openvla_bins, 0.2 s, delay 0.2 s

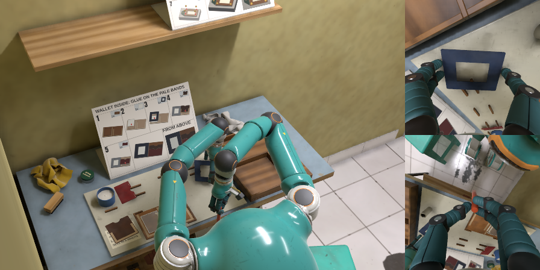R 64 254 1742, -4 73 68, -59 54 -61, 2, tips 0 -10 145, 12 9 146, -12 11 146. L 29 136 2040, -15 72 68, 4 69 -72, 108, tips 0 63 146, 12 -62 147, -12 -62 147. Base. Camera 1524, 4 -73 -68

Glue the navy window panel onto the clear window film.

128 128 128 128 128 128 0 128 129 127 128 128 128 128 129 129 128 128 128 128 128 128 217 128 128 128 128 128 128 128 128 128 128 128 128
